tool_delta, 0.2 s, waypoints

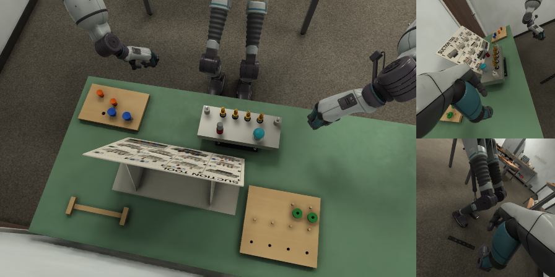R -345 1213 849, 0 100 0, 98 0 19, 25, tips 24 26 134, 25 89 135, 9 54 92. L 324 830 369, 0 100 0, 97 0 25, 17, tips 21 -32 153, 23 -84 155, 8 -55 93. Base. Camera 1772, -3 93 36, 100 3 0

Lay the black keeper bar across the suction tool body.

R500515552500500498499t500501500i500501501m500500501 L500500500500500500499t500500500i500500500m500500499 B500500500
